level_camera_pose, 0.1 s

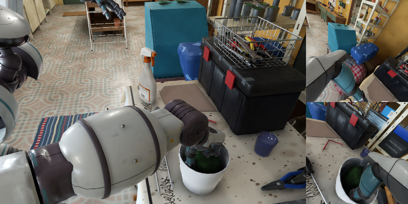R 154 544 455, 0 100 0, 84 0 54, 51, tips 21 13 153, 22 112 155, 8 56 78. L -179 283 1109, 67 66 -36, -33 -17 -93, 119, tips 21 13 152, 30 -130 154, 6 -130 154. Camera 648, 0 58 81, 100 0 0
R539636364500600500584500554051t500500500i500500500m500500500 L455571527567566464467483407119t500500500i500500500m500500500

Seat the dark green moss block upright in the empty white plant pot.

R538638364500600500584500554036t502517499i501484500
